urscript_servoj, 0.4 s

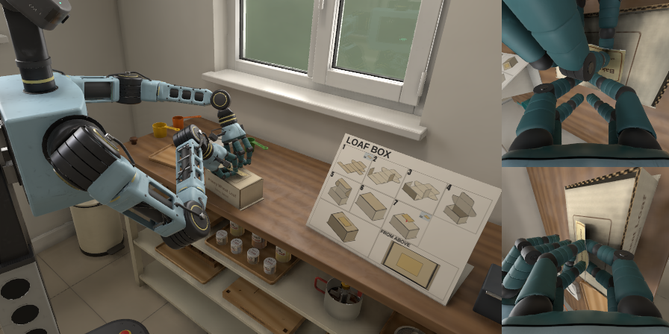R joints 36 9 -57 99 0 -83 -128, 548 18 98, 70 9 -71, -70 -9 -70, 0, tips 18 -5 129, 19 4 130, -19 4 130, -19 -5 130. L joints 78 20 -86 59 103 -63 -50, 600 24 104, 6 -50 -87, -11 86 -50, 3, tips 19 10 131, 19 -10 131, -19 -10 131, -19 9 131. Torso joints 686. Base. Camera -47 -911 718, 52 71 -48, 81 -58 2
servoj([0.6286, 0.1606, -0.9884, 1.7361, 0.0072, -1.4452, -2.2361]) # right
rq_move(255) # right
set_thumb([0.018, -0.005, 0.129]) # right
set_index([0.019, 0.004, 0.130]) # right
set_middle([-0.019, 0.004, 0.130]) # right
set_ring([-0.019, -0.005, 0.130]) # right
servoj([1.3658, 0.3449, -1.5025, 1.0276, 1.8012, -1.1061, -0.8747]) # left
rq_move(248) # left
set_thumb([0.019, 0.010, 0.131]) # left
set_index([0.019, -0.010, 0.131]) # left
set_middle([-0.019, -0.010, 0.131]) # left
set_ring([-0.019, 0.009, 0.131]) # left
set_torso([0.686])
set_base([0.000, 0.000, 0.0000])

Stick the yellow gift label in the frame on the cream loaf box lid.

servoj([0.6292, 0.1601, -0.9879, 1.7342, 0.0079, -1.4441, -2.2365]) # right
rq_move(254) # right
set_thumb([0.019, 0.020, 0.113]) # right
set_index([0.019, -0.033, 0.099]) # right
set_middle([-0.019, -0.031, 0.098]) # right
set_ring([-0.019, 0.035, 0.092]) # right
servoj([1.3356, 0.3283, -1.5011, 0.9944, 1.7942, -1.0893, -0.9015]) # left
set_thumb([0.019, 0.011, 0.131]) # left
set_middle([-0.019, -0.009, 0.131]) # left
set_base([0.000, 0.000, -0.0001])
